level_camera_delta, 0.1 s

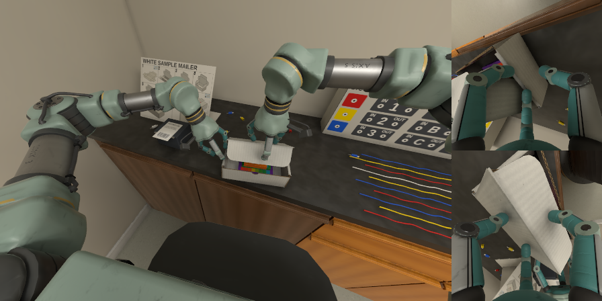R 127 338 356, 3 99 16, -94 8 -34, 69, tips 0 -40 147, 40 22 147, -37 19 147. L -22 407 388, 43 90 -8, -88 44 16, 45, tips 0 30 147, 26 -15 146, -27 -15 146. Base. Head 13 46. Camera 487, 0 72 70, 100 0 0

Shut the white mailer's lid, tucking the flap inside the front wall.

R499512495505499499492t500505499i493498499m506499499 L501510500500500502507i506503502m494500502 B500500500
